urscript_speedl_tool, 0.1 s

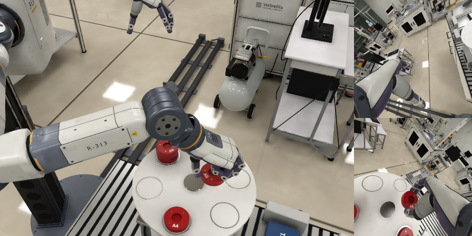R 79 561 419, 0 100 0, 100 0 9, 50, tips 15 12 124, 24 77 125, 7 77 125, -10 42 56, -22 42 51. L -82 458 860, 0 100 0, -100 0 -9, 96, tips 15 12 123, 21 -106 124, 4 -106 125, -13 -107 122, -28 -104 102. Base. Camera 1746, 0 69 72, 100 0 0

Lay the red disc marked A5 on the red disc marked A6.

speedl(in_tool([0.108, -0.075, -0.039, 0.00, 0.00, 0.00]), a=5) # right
rq_move(163) # right
set_thumb([0.000, 0.000, 0.000]) # right
set_index([0.000, 0.000, 0.000]) # right
set_middle([0.000, 0.000, 0.000]) # right
set_ring([0.000, 0.000, 0.000]) # right
set_little([0.000, 0.000, 0.000]) # right
speedl(in_tool([0.000, 0.000, 0.000, 0.00, 0.00, 0.00]), a=5) # left
rq_move(0) # left
set_thumb([0.000, 0.000, 0.000]) # left
set_index([0.000, 0.000, 0.000]) # left
set_middle([0.000, 0.000, 0.000]) # left
set_ring([0.000, 0.000, 0.000]) # left
set_little([0.000, 0.000, 0.000]) # left
set_base([0.000, 0.000, 0.00])
